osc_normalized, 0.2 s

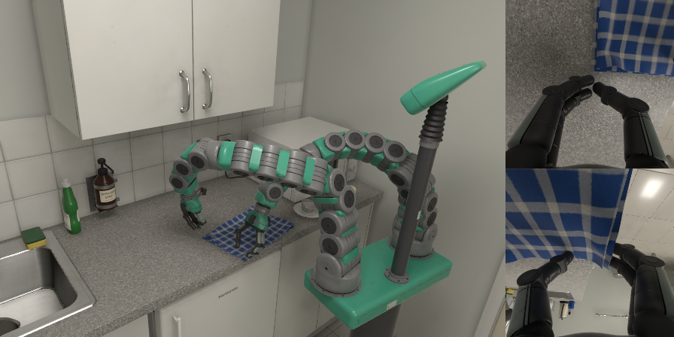R 284 462 25, -7 48 -88, -96 -28 -8, 48, tips 0 -33 146, 12 33 147, -12 32 147. L 454 575 68, 10 -24 -97, -95 -31 -2, 0, tips 0 13 144, 12 -1 146, -12 -3 146. Camera -706 1106 870, 76 -51 -40, -54 -84 5

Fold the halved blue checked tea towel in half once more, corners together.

[-0.017, -0.005, -0.002, 0.000, 0.000, 0.000, 0.24, 0.000, 0.000, 0.000, 0.000, 0.000, 0.000, 0.000, 0.000, 0.000, 0.000, 0.000, 0.000, 0.000, 0.000, 0.000, 1.00, 0.000, -0.041, -0.016, 0.000, 0.032, -0.016, 0.000, 0.033, -0.017]
